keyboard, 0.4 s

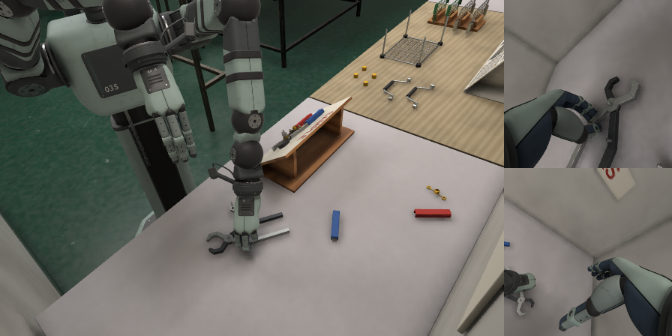R -153 344 446, 0 100 0, 39 0 -92, 81, tips 13 -10 103, 18 89 104, 3 89 105, -11 90 102. L -84 663 454, 0 100 0, 8 0 100, 13, tips 13 -27 104, 20 -52 105, 6 -53 105, -8 -36 47. Base. Camera 675, -7 69 72, 99 11 0

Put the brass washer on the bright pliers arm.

L> r17 ring 0 1 2
